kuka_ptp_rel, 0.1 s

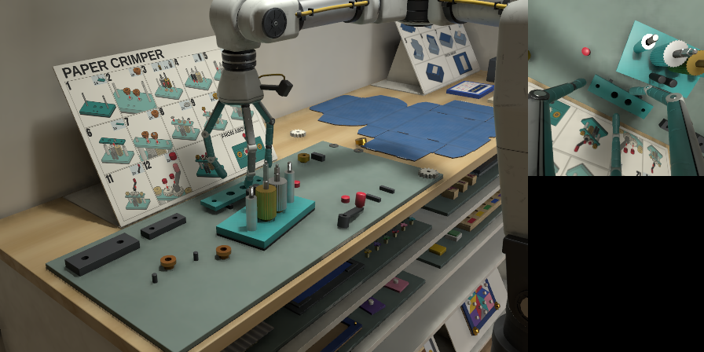R joints 95 24 -92 105 89 -88 -10, 563 4 54, 0 0 -100, -2 100 0, 83, tips 0 -71 200, 31 18 199, -31 18 199. Torso joints 302. Base. Camera -152 692 485, 63 -66 -40, -72 -69 -1

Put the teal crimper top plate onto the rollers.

PTP_REL {A1 -0.25, A2 0.00, A3 -0.15, A4 -0.05, A5 -0.28, A6 0.19, A7 -0.04}
GRIP(83.2)
